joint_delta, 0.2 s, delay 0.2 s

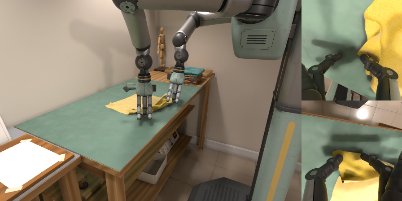R joints 87 20 -114 115 -60 -17 76, 400 -24 842, 7 15 -99, -26 96 12, 36, tips 0 -28 145, 23 102 130, 0 26 147, -23 101 130. L joints 97 33 -126 108 -63 -3 -78, 454 210 841, -4 8 -100, 49 -87 -9, 35, tips 0 27 145, 23 -102 129, 0 -26 146, -23 -103 129. Torso joints 768. Base. Camera 41 884 1207, 46 -81 -36, -87 -49 -1

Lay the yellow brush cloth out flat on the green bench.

R497502489494515501491506t500494502i500502499m500500500r500502499 L495520496498495495479501t500501500i500500500m500499500r500501500 T502 B500500500
